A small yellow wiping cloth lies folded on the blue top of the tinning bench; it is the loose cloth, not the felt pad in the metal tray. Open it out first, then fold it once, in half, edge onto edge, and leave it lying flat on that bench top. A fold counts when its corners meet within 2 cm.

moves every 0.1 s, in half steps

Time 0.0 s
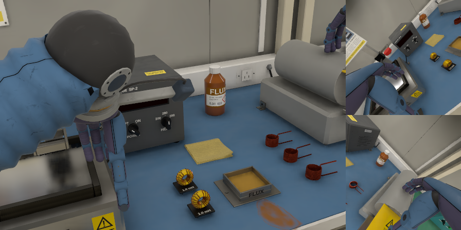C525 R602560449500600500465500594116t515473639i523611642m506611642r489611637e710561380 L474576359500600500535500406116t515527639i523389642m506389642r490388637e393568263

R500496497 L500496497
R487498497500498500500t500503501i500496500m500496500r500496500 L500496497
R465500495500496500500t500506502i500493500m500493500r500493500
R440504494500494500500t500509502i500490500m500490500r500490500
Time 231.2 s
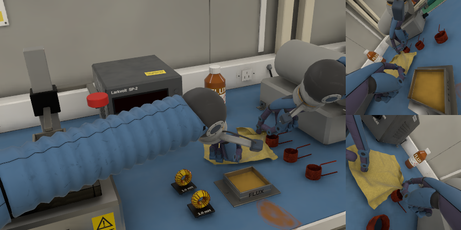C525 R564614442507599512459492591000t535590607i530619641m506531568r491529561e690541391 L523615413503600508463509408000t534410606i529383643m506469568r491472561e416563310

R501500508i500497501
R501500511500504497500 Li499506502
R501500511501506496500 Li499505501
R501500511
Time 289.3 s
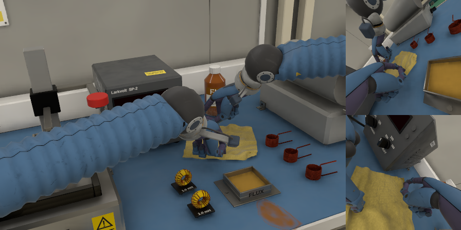C525 R530612457502600506433496574000t535590607i529625639m505531568r491528561e663544401 L515615419505599510464511407000t535410607i531385643m505470568r491471561e414563307

R512492479500492500500i501493503 Li499510503
R511486481500494500500 Li499509503
R508480481e507490498 Li499508503
R507474480i500499501 Li499508502
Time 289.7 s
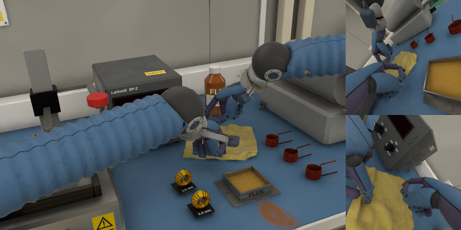C525 R532609453501600507430496572000t535590607i529619641m505531568r491528561e666542400 L515615419505599510464511408000t535410607i530384643m505470568r491471561e414563307

R504478485 Li499507502
hold
R501496498 Li498507502
Li498506502
R501496498
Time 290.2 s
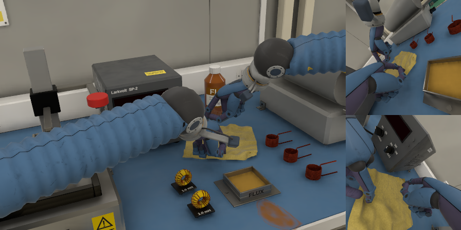C525 R533608452501600506431496572000t535590607i529619642m505531568r491528561e668541400 L515615419505599510463511408000t535410607i530384642m505470568r491471561e414563307

R514494496497502500500 Li499505502
R533490491496504502500 Li499505502
R556484489496506502500
R571482484494508501500 Li499505502
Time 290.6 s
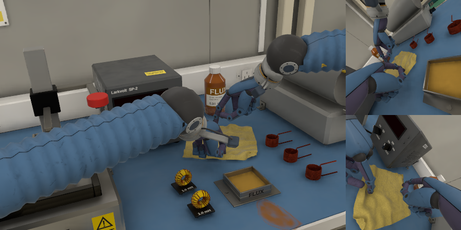C525 R541606450500600504433498574000t535590607i529619642m505531568r491528561e674541398 L515615419505599510463511408000t535410607i530383642m505470568r491471561e414563307

R571484471490510499500 L501494498i499504502
R560486453490512497500 L503476500
R544490435491512495500e533486486 L507470519495500503500i499503501
R528492422490512494500 L514474546495500503500i500498499
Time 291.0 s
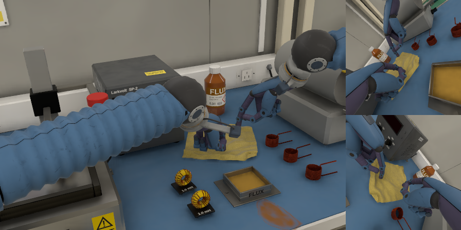C525 R552604441502600498439503579000t535590607i529619642m505531568r491528561e686539393 L516612421504600508463509407000t535410607i529387644m505470568r491471561e415560309

R508498418491510492500 L520486561i501495498
R489510426492504494500 L520498564497500503500e546496557
R482520446495500496500 L513510547
R489528473497500497500 L505522522
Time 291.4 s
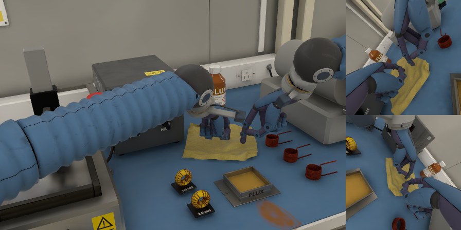C525 R552607425506600492443510581000t535590607i529619642m505531568r491528561e685538393 L520613434502600505463505407000t535410607i530382642m505470568r491471561e424559320

R495526488 L500524503
R498520493 L500516497
R501510493 L500514497
R505504491
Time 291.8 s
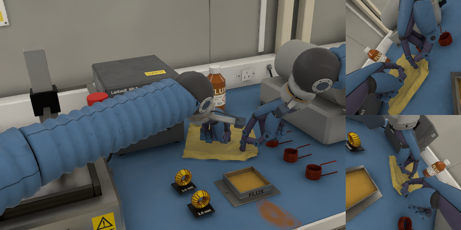C525 R552611424506599492443510581000t535590607i529619642m505531568r491528561e685541394 L520615434503600507463508407000t535410607i530379641m505470568r491471561e424561320

R507500488i500499500
R507498485 Li499504501
R507498485
R507498485e504496498 Li499505502
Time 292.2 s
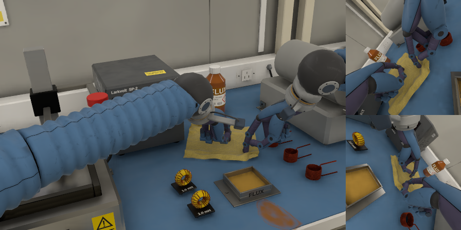C525 R553611422506600492443510581000t535590607i529619641m505531568r491528561e687541393 L520615434503600507463508407000t535410607i530379640m505470568r491471561e424562319

R507498485i500498501
R507498485i500497501
R507498485 Li499506503
R507498485i500496501 Li499507503
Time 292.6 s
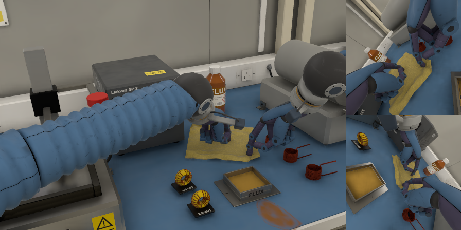C525 R555611418505600492443510581000t535590607i530619642m505531568r491528561e688540392 L520615434503600508463508408000t535410607i530379641m505470568r491471561e424562319

R507498485
R507498485i500497501 Li499507503
R507498485 Li499508503
R507498485
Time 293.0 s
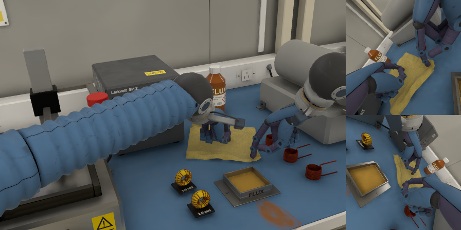C525 R557611416505600492443510581000t535590607i530618642m505531568r491528561e690540391 L520615434503600508463509408000t535410607i530380641m505470568r491471561e424562319

R507498485
R507498485
R507498485 L498508496i498508502
R507498485 Li498509502
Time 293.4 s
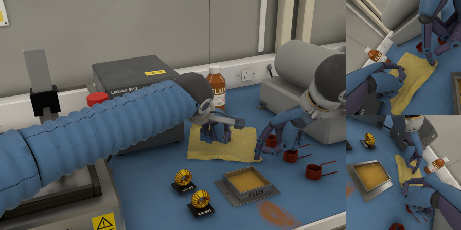C525 R558611413505600492443510581000t535590607i530619641m505531568r491528561e692541390 L520615434503600508463508408000t535410607i530380641m505470568r491471561e424562319

R507498485 Li498509503
R507498485i500496502
R506490487 Li498510503
R505480488 Li499510503
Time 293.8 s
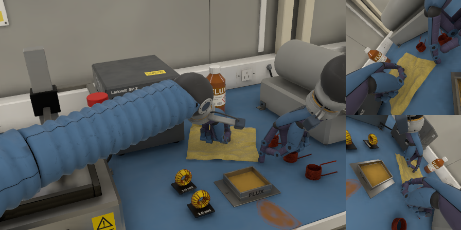C525 R560610410506600492443510581000t535590607i530616643m505531568r491528561e694541389 L520615434503600508463508408000t535410607i529381641m505470568r491471561e424562319

R502468491i500499501
R501460496i500502499 Li499510504
R500468497
Ri500502499
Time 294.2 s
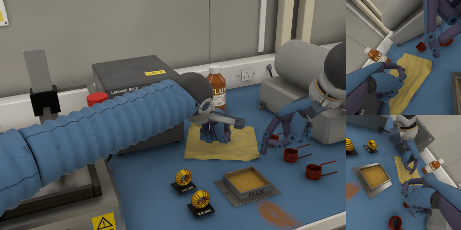C525 R561604409506599492443510581000t535590607i530617642m505531568r491528561e695538389 L520615434503600508463508407000t535410607i530381642m505470568r491471561e424562319

R498496499
hold
hold
hold
L500508487
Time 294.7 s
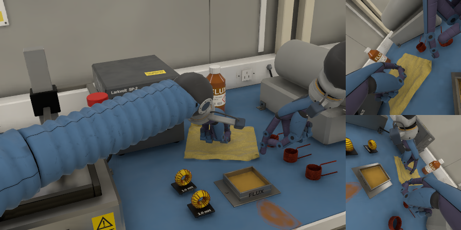C525 R560604410506599492443510581000t535590607i530618642m505531568r491528561e695538389 L520615434503600508463509407000t535410607i529381642m505470568r491471561e424562319

L502506478
L505506473i499511504
R498492499 L505504473
R496476505e493488502 L504498480i500510503
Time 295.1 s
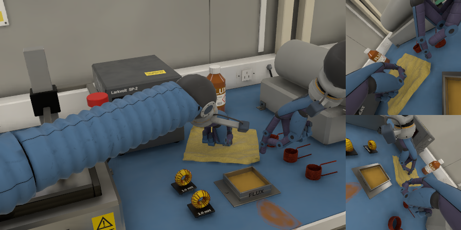C525 R560604410506599492443510581000t535590607i530618642m505531568r491528561e695538389 L521615430503600508463508407000t535410607i528383643m505470568r491471561e422562318

R488462514502502501500e489482504 L502488486
R470466530501508508500e477492509 L499472492e503480505
R454482543501516514500e467506517 L495456496496498502500i500502500e505470507
R447498547502518517500e463514519 L477448502493490499500i501493498
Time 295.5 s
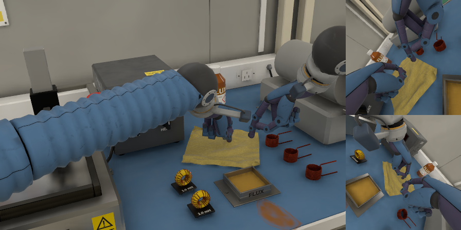C525 R553599418498600492449506586000t535590607i530618642m505531568r491528561e691535390 L520608429502600505464506407000t535410607i529391645m505470568r491471561e422558318

R449508543503518518500 L459454505488482495500i501491497
R456508534503516515500 L455464507488480495500i501492498
R469506521502512510500 L464472506491482498500
R484500510502506507500 L480482502496490499500
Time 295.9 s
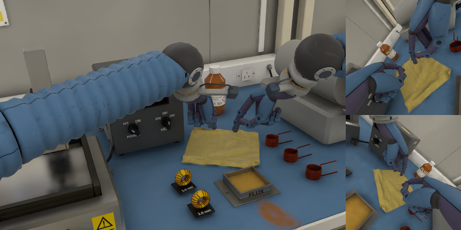C525 R544601425488599494457501590000t535590607i530618642m505531568r491528561e685539393 L512601430505600498477499403000t535410607i530381642m505470568r491471561e421553317

hold
R500498497
hold
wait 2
R500498497 L500498497
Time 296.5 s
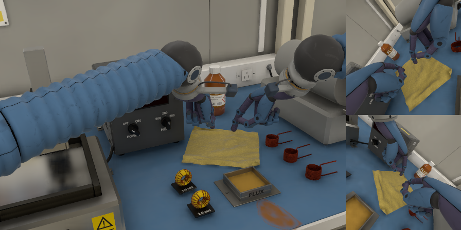C525 R544601425487599494458500591000t535590607i530618642m505531568r491528561e685539394 L512601430505600498478499403000t535410607i530381642m505470568r491471561e421553317

L500500497
R500498497
hold
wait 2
Lt499509510i499501500m500501505r500500501
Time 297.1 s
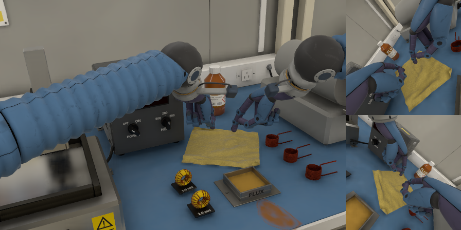C525 R544601425487599494458500591000t535590607i530618642m505531568r491528561e685539394 L512602430505600498478499403000t535410607i530382642m505470568r491471561e421553317

Lt497533528i497504500m500499526r500503517
Lt489572538i495506500m500467563r498488553
Lt483598523i495506500m500434566r497450571
Lt484575506m501425542r497424555
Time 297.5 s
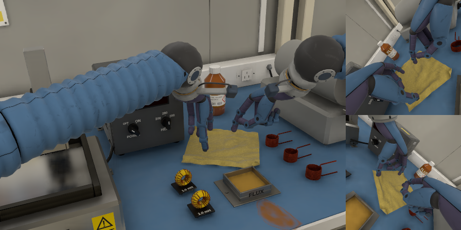C525 R544601425487599494458500591000t535590607i530618642m505531568r491528561e685539394 L512602430505600498478499403075t522496647i524389642m505425639r489444629e421553317

Lt490546493i498501500m501451511r500439522
Lt496519494m501478500
Lr501483498
hold
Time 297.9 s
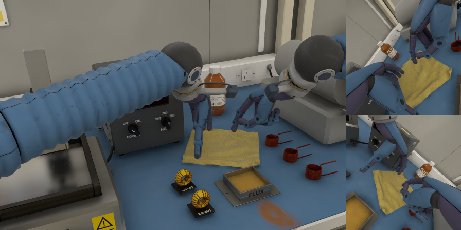C525 R544601425487599494458500591000t535590607i530618642m505531568r491528561e685539394 L512602430505600498478499403116t515526639i523389642m506390642r490393638e421553317

Rt500497504i499499500m500499501
Rt499478522i497498500m500496514r500498507
Rt492436538i495495500m500516552r499502537
Rt485406531i495494500m500553569r498539569
